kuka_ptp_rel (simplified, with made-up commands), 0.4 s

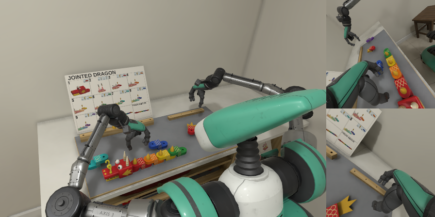R joints 144 46 -116 85 91 -58 37, 702 -236 134, 0 1 -100, 100 4 0, 54, tips 15 12 125, 24 81 125, 6 81 125, -10 40 66, -21 39 59. L joints 94 57 -55 102 109 -82 -37, 536 167 99, -1 -2 -100, -14 99 -1, 55, tips 15 -12 124, 24 -82 125, 6 -81 125, -10 -40 66, -21 -39 59. Torso joints 81. Base. Camera -129 419 726, 75 -41 -53, -45 -89 6

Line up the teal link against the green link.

R: PTP_REL {A1 0.22, A2 0.08, A3 0.05, A4 0.14, A5 0.00, A6 -0.14, A7 0.04}
R: GRIP(54.0)
L: PTP_REL {A1 5.39, A2 -8.28, A3 -2.13, A4 -21.14, A5 5.69, A6 -23.93, A7 -36.06}
